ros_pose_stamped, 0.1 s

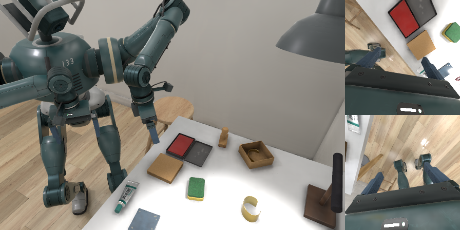R 346 64 131, 0 0 -100, 0 -100 0, 110. L 369 306 124, 1 17 -98, 100 -8 0, 110. Camera 992 193 679, -75 22 -62, 28 96 0
right_pose: {position: {x: 0.3463, y: 0.0640, z: 0.1307}, orientation: {x: -1.000, y: 0.000, z: 0.000, w: 0.000}}
right_gripper: {position: 0.1100}
left_pose: {position: {x: 0.3689, y: 0.3059, z: 0.1244}, orientation: {x: -0.730, y: -0.677, z: -0.064, w: 0.060}}
left_gripper: {position: 0.1100}

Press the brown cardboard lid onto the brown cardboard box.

right_pose: {position: {x: 0.3463, y: 0.0640, z: 0.1304}, orientation: {x: -1.000, y: 0.000, z: 0.000, w: 0.000}}
left_pose: {position: {x: 0.3846, y: 0.3085, z: 0.1174}, orientation: {x: -0.671, y: -0.735, z: -0.066, w: 0.069}}
